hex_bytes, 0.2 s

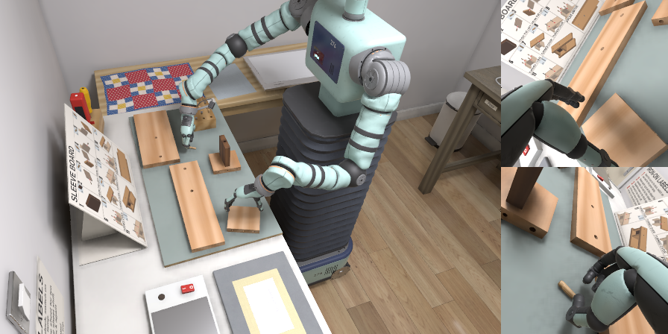R -180 976 1093, 0 100 0, -18 0 -98, 9, tips 14 24 90, 15 55 91, 5 36 62. L 26 925 758, 0 100 0, 100 0 -4, 81, tips 13 11 103, 18 -89 104, 4 -89 106. Base. Camera 1867, 3 70 71, 100 -5 0

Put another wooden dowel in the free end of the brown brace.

8087F7831800800800E21800800800800800800800800800800800800800800800000800800800800800800800800800800800800
